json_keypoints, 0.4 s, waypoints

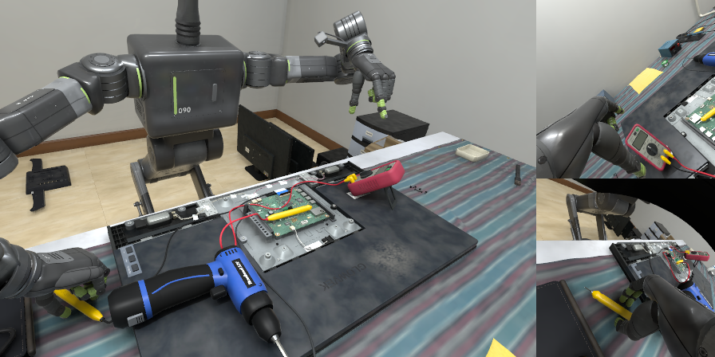R 496 -378 16, 0 0 -100, -49 87 0, 29, tips 15 25 124, 24 69 126, 6 69 126, -10 40 66, -21 39 59. L 467 290 251, 25 -4 -97, -95 16 -26, 69, tips 15 12 123, 15 -101 125, 6 -43 74, -10 -40 66, -21 -39 60. Camera 915 -319 477, -69 50 -53, 55 83 8
{"right": {"points": [496.2, -377.9, 136.5, 507.9, -399.2, 16.5, 483.8, -356.8, 16.5], "thumb": [15.5, 25.0, 124.4], "index": [23.6, 68.7, 125.7], "middle": [6.0, 68.9, 125.7], "ring": [-9.8, 40.2, 65.6], "little": [-21.1, 38.6, 59.1]}, "left": {"points": [436.5, 294.8, 367.3, 424.5, 297.0, 239.9, 509.4, 282.4, 262.8], "thumb": [14.8, 12.0, 123.1], "index": [15.1, -100.8, 125.2], "middle": [6.2, -43.4, 74.1], "ring": [-9.9, -40.2, 66.0], "little": [-21.4, -39.1, 59.7]}}

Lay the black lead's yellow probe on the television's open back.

{"right": {"points": [496.1, -377.9, 136.7, 503.9, -392.2, 16.7, 487.8, -363.8, 16.7], "thumb": [14.6, 32.2, 124.4], "index": [23.6, 58.5, 125.8], "middle": [6.0, 58.6, 125.8], "ring": [-9.9, 40.3, 65.8], "little": [-20.7, 38.9, 58.4]}, "left": {"points": [436.6, 294.8, 367.3, 424.3, 297.0, 239.8, 509.8, 282.3, 262.9], "thumb": [14.9, 12.5, 122.5], "index": [15.1, -105.2, 123.2], "middle": [6.2, -43.0, 74.2], "ring": [-10.0, -40.3, 65.3], "little": [-21.2, -39.1, 59.8]}}
